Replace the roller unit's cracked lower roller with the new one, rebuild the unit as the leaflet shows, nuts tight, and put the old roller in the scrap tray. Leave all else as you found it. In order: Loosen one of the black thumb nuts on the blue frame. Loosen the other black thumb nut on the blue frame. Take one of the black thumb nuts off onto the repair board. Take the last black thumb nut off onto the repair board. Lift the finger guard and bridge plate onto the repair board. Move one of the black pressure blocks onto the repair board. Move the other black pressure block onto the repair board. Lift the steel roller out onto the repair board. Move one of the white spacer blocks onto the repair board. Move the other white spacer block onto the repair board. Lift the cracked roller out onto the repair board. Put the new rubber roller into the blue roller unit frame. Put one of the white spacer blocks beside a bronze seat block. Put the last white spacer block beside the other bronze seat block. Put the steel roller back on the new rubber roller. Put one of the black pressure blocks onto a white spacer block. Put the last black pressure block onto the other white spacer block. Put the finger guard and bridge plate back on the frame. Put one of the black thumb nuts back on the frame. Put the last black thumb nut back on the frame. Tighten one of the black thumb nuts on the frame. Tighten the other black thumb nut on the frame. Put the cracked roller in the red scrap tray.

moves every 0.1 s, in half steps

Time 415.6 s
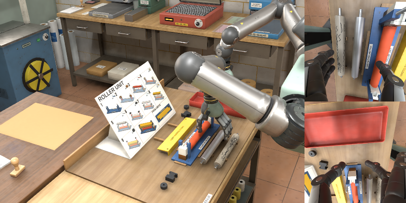C529 R571710626500600500586500449048t500466645i523601631m500532646r477602630e638613649 L552717562509599495415510551103t500562645i523442647m500441647r477441647e522615502

L501510496t500494500i500511500m500511500r500511500
L501510498t500494499i500511500m500511500r500511500
L501508498t500493500i500511501m500511501r500512501
L502508499t500492499i500512500m500512500r500512500
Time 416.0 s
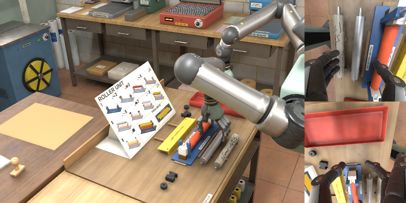C529 R571710626500600500586500449048t500466645i523601631m500532646r477602630e638613649 L552719562509599494415510551086t500556645i523453646m500452646r477452646e522616502

L503508497t500491500i500512500m500512500r500512500
L501508496t500490500i500512500m500512500r500512500
L501510496t500490500i500511500m500511500r500512500
L501510498t500490500i500505500m500505500r500505500
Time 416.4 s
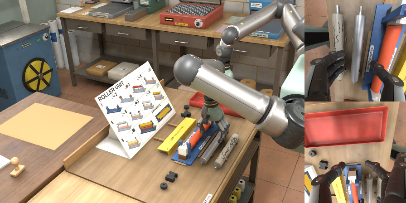C529 R571710626500600500586500449048t500466645i523601631m500532646r477602630e638613649 L552722562509599494415511551061t500546645i523468647m500467647r477467647e522618503

L501512498t500490500i500505500m500505500r500505500
L501514498t500489500
L501526498t500489500i500502500
L501536498t500492499i500505499m500505499r500506499
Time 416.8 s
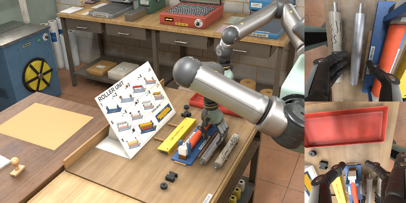C529 R571710626500600500586500449048t500466645i523601631m500532646r477602630e638613649 L552726562509599494415510551045t500535645i523472647m500472647r477472647e521620504

L501536498t500499500i500501500m500501500r500501500
L501528498t500498500i500499500
L501522496t500498500i500498500r500498500
L501516496m500499500
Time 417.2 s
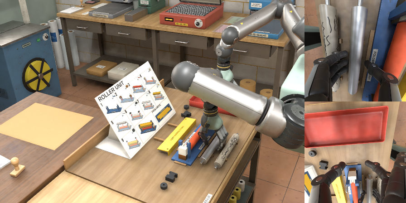C529 R571710626500600500586500449048t500466645i523601631m500532646r477602630e638613649 L552733562509599494415511551040t500531645i523473646m500473647r477473647e520625506

L501508496t500498500r500499500e501502504
hold
hold
hold
hold
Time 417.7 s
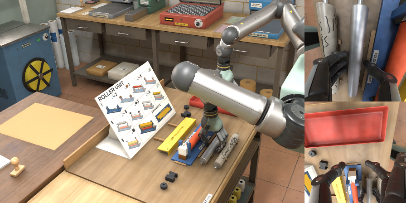C529 R571710626500600500586500449048t500466645i523601631m500532646r477602630e638612649 L552734562509599495415510551039t500529645i523472646m500473647r477473646e520625507

hold
L501498496
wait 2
Lt500499500i500501500m500502500r500501500
Lt500495500i500504500m500505500r500505500
hold
Li500504500m500505500r500505500
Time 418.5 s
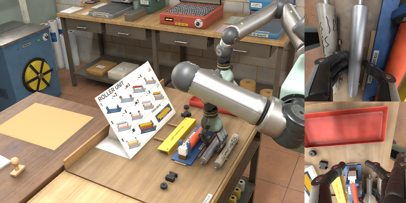C529 R571710626500600500586500449048t500466645i523601631m500532646r477602630e637612649 L552734562509599495415510551032t500526645i523475646m500476647r477476646e520625506

L501500496t500496500i500504500m500505500r500505500
Lt500496500i500504500m500501500r500501500
Lt500501500i500504500m500499500r500499500
Lt500494499i500502500m500504499r500504499
Lt500481493i500509498m500512497r500512497
Lt500468485i500516494m500518494r500518494
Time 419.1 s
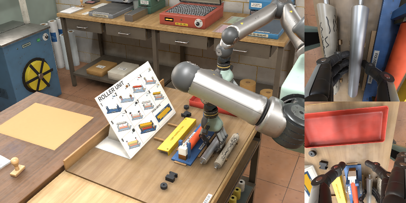C529 R571710626500600500586500449048t500466645i523601631m500532646r477602630e637612649 L552734562509599495415510551027t500523645i523478647m500478647r477478647e520625506

Lt500466482i500519493m500520493r500520493
Lt500466482i500519493m500520493r500520493
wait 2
L501496498
L501482498
L501464498
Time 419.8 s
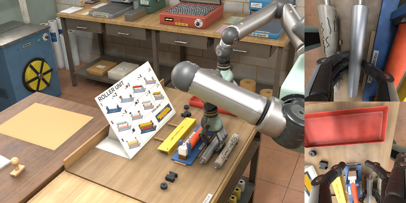C529 R571710626500600500586500449048t500466645i523601631m500532646r477602630e637613649 L551732562509599494415511551025t500522644i523479646m500479647r477479647e520624506

L502436499
L502408499
L500396500e520442474
L492398506e522444479
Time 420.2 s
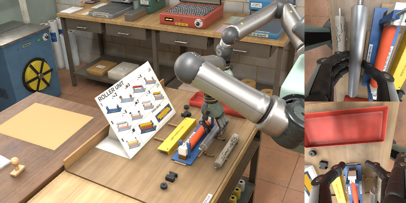C529 R571710626500600500586500449048t500466645i523601631m500532646r477602630e638612649 L551714562509599495415510551025t500522644i523479646m500479647r477479647e522615501

L470418527e523460498
L447444548e523476521
L437474555e521494537
L442494552e515506544
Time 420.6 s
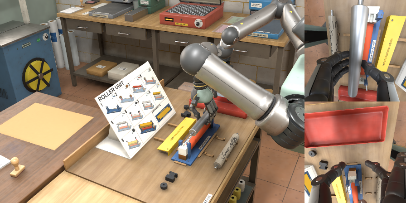C529 R571710626500600500586500449048t500466645i523601631m500532646r477602630e638613649 L540705573509599494415511551025t500522644i523479646m500479647r477479647e527609504

L459514534e508514538
L478526519e501520527
L493532504e495524517
L498530499e494520513
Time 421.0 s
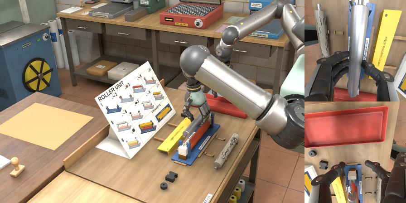C529 R571710626500600500586500449048t500466645i523601631m500532646r477602630e638613649 L536712577509599494415511551025t500522644i523479646m500479647r477479647e527613509

L501516496e496512507
Le499504504
L503494497
hold
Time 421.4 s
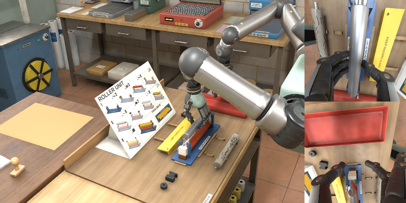C529 R571710626500600500586500449048t500466645i523601631m500532646r477602630e638613649 L536714577509599494415510551025t500522644i523479646m500479647r477479647e527614510

hold
hold
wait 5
L501504498
L501512498
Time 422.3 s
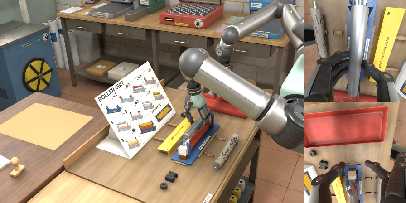C529 R571710626500600500586500449048t500466645i523601631m500532646r477602630e638613649 L536714577509599495415510551025t500522644i523479646m500479647r477479647e526615510

L502514499
L502510499
L501506496
L501506496
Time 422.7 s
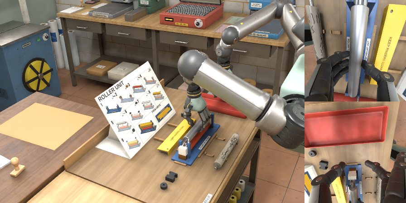C529 R571710626500600500586500449048t500466645i523601631m500532646r477602630e638613649 L536718577509599494415510551025t500522644i523479646m500479647r477479647e526617511

L501508496
L501510496
L501510496
L501510498
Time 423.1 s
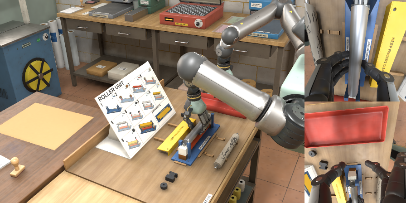C529 R571710626500600500586500449048t500466645i523601631m500532646r477602630e638613649 L536722577509599494415510551025t500522644i523479646m500479647r477479647e525619512

hold
L501496496
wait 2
L501500496t500482494i500510497m500511497r500511497
Lt500501500i500501500m500501500r500501500
R501496498 Li500499500m500499500r500499500
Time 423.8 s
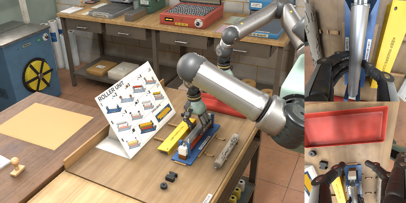C529 R571710626500600500586500449048t500466645i523601631m500532646r477602630e638613649 L536722577509599495415510551026t500523644i523479646m500479647r477479647e525620512

hold
Lt500500499i500499500m500499500r500499500
Li500499500m500499500r500499500
Lt500504500i500495500m500495500r500495500
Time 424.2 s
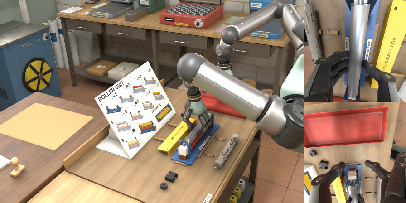C529 R571710627500600500586500449048t500466645i523601631m500532646r477602630e638613649 L536722577509599495415510551030t500525644i523477647m500477647r477477647e525620512

Lt500507501i500493500m500492500r500492500
Lt500507501i500495500m500494500r500494500
Lt500504501m500497500r500497500
Lt500501500
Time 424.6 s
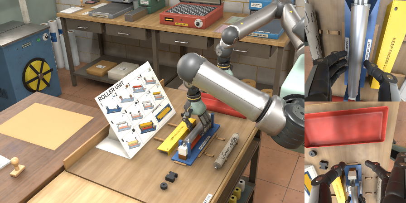C529 R571710626500600500586500449048t500466645i523601631m500532646r477602630e638612649 L536722577509599494415510551042t500530645i523471647m500471647r477471647e525620512

Lm500501500
Lr500501500
hold
R503500497 L501490498
L501472498
L501452498e510472493
L501436496e516460488
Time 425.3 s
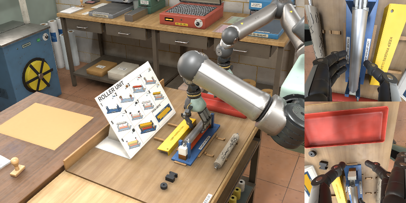C529 R571710626500600500586500449048t500466645i523601631m500532646r477602630e638613649 L536717577509599495415510551041t500530645i523471647m500471647r477471647e526617511

L493432479
L478440452502500501500
R492498498500502500500 L464460428
R477500502500506500500 L454482411501500502500
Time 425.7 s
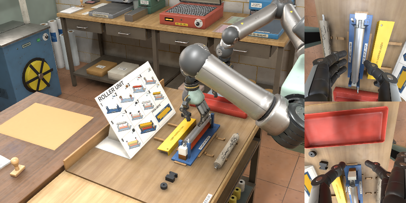C529 R571710627500600500585500448048t500466645i523601631m500532646r477602630e637613649 L531705569508600496414509551041t500530645i523471647m500471647r477471647e525609500

R457502507502510501500 L451498406501500504500
R441502511502514501500 L453500406503500505500e485494413
R432504512500516500500 L455498407e491494412
R429504516500516500500 L455498407501500504500
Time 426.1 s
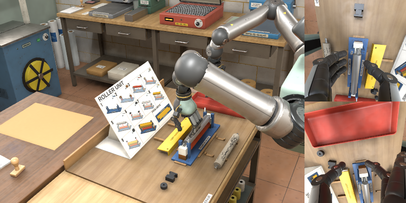C529 R561711629500600500581500441048t500466645i523601631m500532646r477602630e627613646 L522705551506600498414506551041t500530645i523471647m500471647r477471647e521608479

R429504516499516502500 L453500406501500504500
R425506515501518502500 L452498404501500504500
R428506513502518501500e434512467 L455502407503500505500
R432508514502520501500e435514465 L455510409503500505500e507514421
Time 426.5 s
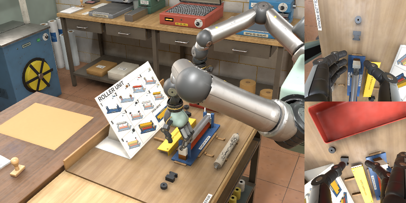C529 R543713633501600500572499430048t500466645i523601631m500532646r477602630e613616640 L510705529502600500414502551041t500530645i523471647m500471647r477471647e521610459

R440516514501518502500e442522471 L460530420501500504500
R453532512499512502500 L470558438
R471540508 L484572462e479556480
R486538506 L494566484e477554494
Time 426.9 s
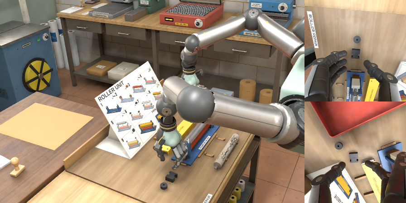C529 R532719635501600500565499424048t500466645i523601631m500532646r477602630e603621636 L503716515501600500414501551041t500530645i523471647m500471647r477471647e520618448

R498522501 L501540498
R504508499 L504516501
hold
hold
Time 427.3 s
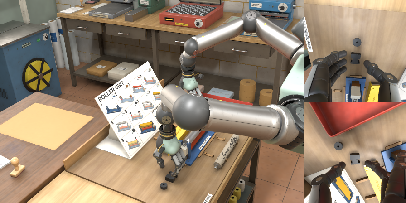C529 R531722636500600500565500424048t500466645i523601631m500532646r477602630e603623636 L502722515501600500414501551041t500530645i523471647m500471647r477471647e518622448

hold
hold
hold
L503496503
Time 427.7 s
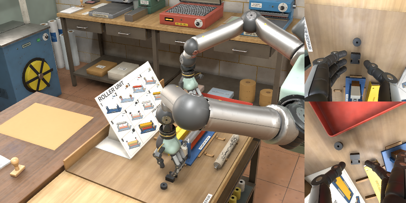C529 R531722636500600500565500424048t500466645i523601631m500532646r477602630e603623636 L502722515501600500414500551041t500530645i523471647m500471647r477471647e518622448

hold
R502498501500502500500
R502498501
L502500501
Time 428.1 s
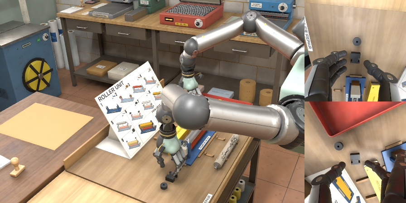C529 R531722636500600500564500423048t500466645i523601631m500532646r477602630e602623636 L502722515500600500414500551041t500530645i523471647m500471647r477471647e518621449

Lr500499500
Lt500507502i500490502m500493501r500489502
Lt500521504i500469502m500479503r500468502
Lt500536503i500449496m500464502r500440491
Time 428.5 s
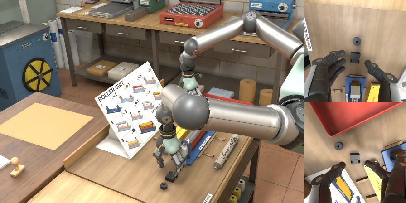C529 R531722636500600500564500423048t500466645i523601631m500532646r477602630e602623636 L502722515500600500414500551053t500536647i523461649m500465648r477461649e518622449

Lt500536500i500444486m500462499r500445486
Lt500529496i500455481m500473496r500462485
Lr500485491
Lt500509497i500487491r500488491
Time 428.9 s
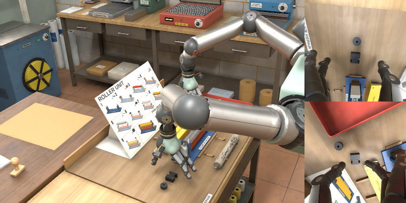C529 R531722636500600500564500423048t500466645i523601631m500532646r477602630e602623636 L502722515500600500414500551125t500571647i523403634m500428647r477406636e518622449

Li500494495
R502500499 Lt500500499m500501500r500493494
R502510499 Lt500495499m500505500
R502524499e492532508 L502500501t500492500m500509500
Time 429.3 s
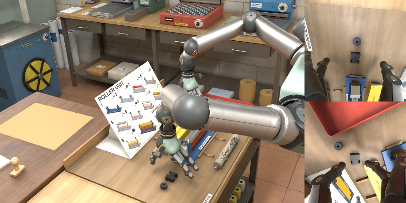C529 R531723636500600500564500423048t500466645i523601631m500532646r477602630e602624636 L502722515500600500414500551126t500572645i523398629m500428647r477398630e518622449

R502530501 L502502501t500490500m500510500
R504532501 L502504501t500490500m500511500
R502528501 Lt500491500m500511500
R502522499 L502500499t500493500m500511500
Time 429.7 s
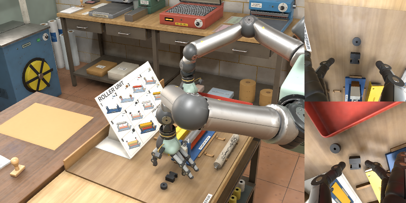C529 R531729636500600500564499423048t500466645i523601631m500532646r477602630e601630638 L502723515500600500414500551105t500562645i523398629m500440647r477397629e518622449

R502518499 L502502499t500494500m500511500
R504518499 L502502501t500494500m500511500
R502514501 L502502501t500494499m500511500
R502512501 L502502501t500493499m500511500
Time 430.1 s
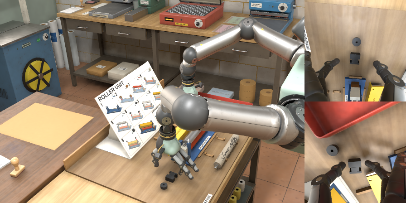C529 R531734636500600500564500423048t500466645i523601631m500532646r477602630e601632638 L502724515500600500414500551083t500555646i523398629m500454647r477397629e518622449

R502510501 L502504501t500492500m500512500
R504508499 Lt500491500m500511500
L502502499t500491500m500505500
L502504499t500491500m500504500
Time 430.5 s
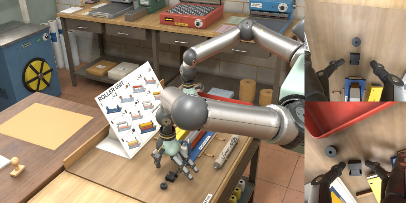C529 R531736636500600500564500423048t500466645i523601631m500532646r477602630e600633638 L502725516500600500414500551062t500546645i523398629m500466647r477397629e517623449

R502498501 L502508499500502500500t500491500
L502514501t500491500e491522504
L502524501t500497500i500500501m500507499r500500501e487534503
L502532499t500486497i500504503m500523493r500504503
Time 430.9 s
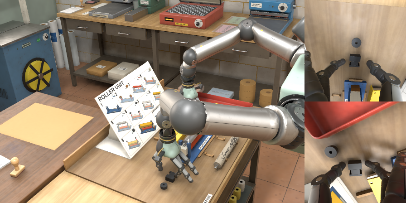C529 R531736636500600500564500423048t500466645i523601631m500532646r477602630e600633638 L502727516501600500415501552052t500538645i523397629m500468647r477397629e516627449

L502532499t500498500i500500501m500499500r500500501
L504526501t500497500
L502520501i500497497m500487503r500497497
L502514501i500496497r500497497
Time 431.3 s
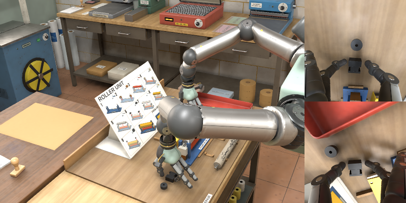C529 R531736636500600500564500423048t500466645i523601631m500532646r477602630e600633638 L502734515501600500415501552046t500533645i523400631m500470647r477400631e514630450

L502506501r500497497
hold
Li500499499
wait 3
Rt500503500i500502498m500497500 Lt500496500m500503500r500498498
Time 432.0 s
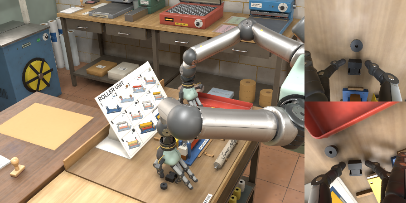C529 R531736636500600500564500423048t500466645i523601631m500532646r477602630e600633638 L502735516501600500415501552047t500533645i523397629m500468647r477400631e514631450

Rt500505500m500495500 Lt500495500m500505500
Lt500495500
Rt500505500m500495500 Lt500495500m500505500r500497497
Rt500505500m500496500 Lt500495500m500505500
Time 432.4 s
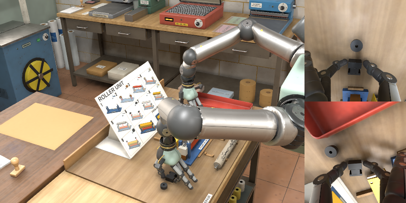C529 R531736636500600500564500423038t500471645i523600632m500526646r477602630e600633638 L502735516501600500415501552037t500528645i523397629m500474647r477401632e514631450

Rm500496500 Lt500495500m500505500
Rt500504500m500496500 Lt500495500m500505500
Rt500504500m500496500 Lt500495500m500505500
Rt500499500m500500501 Lt500488496i500503502m500519493r500498498
Rt500512496i500501499m500481493r500499501 Lt500475489i500506505m500537481r500501500
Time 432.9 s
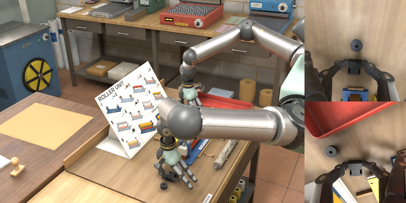C529 R531736636500600500564500423032t500474645i523600632m500524647r477602630e600633638 L502735516501600500415501552029t500524645i523398630m500477647r477401633e514631450

Rt500525490i500498501m500462481r500496503 Lt500465481i500506505m500549467r500504503
Rt500535482i500495504m500452468r500493506 Lt500466482i500506505m500548469r500505504
Ri500494505m500454470 Lt500466482i500506505m500549468r500504503
Rt500535482i500495503m500453469r500494505 Lt500467483i500507505r500503502
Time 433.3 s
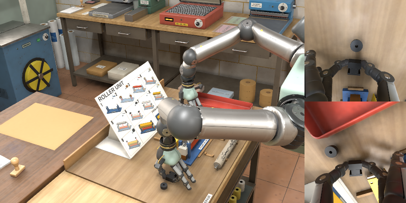C529 R531736636500600500564500423027t500476644i523594636m500521646r477598633e600633638 L502735516501600500415501552026t500522644i523404635m500478646r477408638e514631450

R506490502t500534483i500497502r500493505 L502490499i500507504
R509476505i500498502r500494504 L502476501i500507504
R509454505i500494503 L502452501i500507504r500499499
R507430504i500496503r500495503 L504430499i500507504
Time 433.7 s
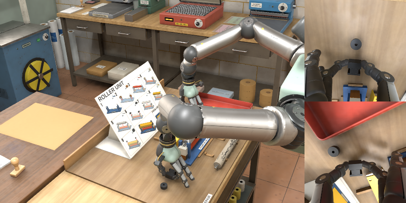C529 R532731637500600500564500423027t500477644i523590639m500521646r477590639e602630639 L502731516501600500415500552026t500522644i523413641m500478646r477413642e515629449

R508410502i500499501r500494503 L504414501i500507504e516460494
R509402498 L504408501e518456497
R518406488500496500500r500495503 L507410512i500504502e516454509
R534418474500490500500r500495503 L516420531e511456528
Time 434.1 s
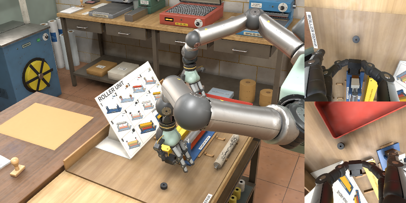C529 R533714636500600500565500424027t500477644i523587642m500521646r477584642e607619638 L502714516500600500415500552026t500522644i523419644m500478646r477415643e519620447

R553444459501482498500 L526440555e510448553
R567468444501474498500 L535466574500498500500e505454572
R578488437500472500500 L540484582
R576498434498472499500e545486519 L539494577
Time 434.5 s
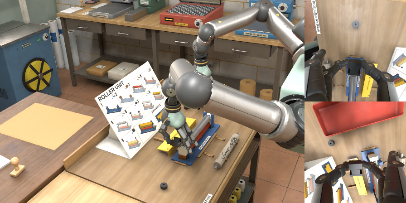C529 R547703624500600501577501436027t500477644i523587641m500521646r477580645e618613641 L509703531500600500414500551026t500522644i523421645m500478646r477415643e521611460

R565500437498476499500e531488509 L533498567500500500500
R547500443500480500500 L529502554
R522504450501488498500 L522506539
R499508458499494498500 L517512528
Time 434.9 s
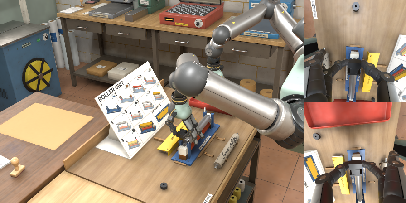C529 R557704612500600501586501448027t500477644i523587641m500521646r477580645e622611642 L515704543500600499414500551026t500522644i523421645m500478646r477415643e520610472

R490514470 L510518515
R494520486 L505520505
R499522496 L504520501
R501522498 L504520499
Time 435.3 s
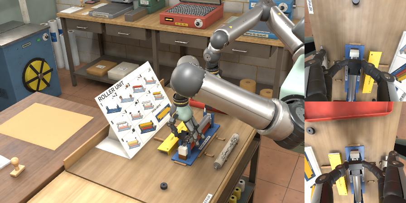C529 R555708609500600500586500449027t500477644i523587641m500521646r477580645e618613641 L516708546500600500414500551026t500522644i523421645m500478646r477415643e519612475

R502520499 L505518497
R500516500 L503514497
R500514500 L503512497
R500512500 L502512499
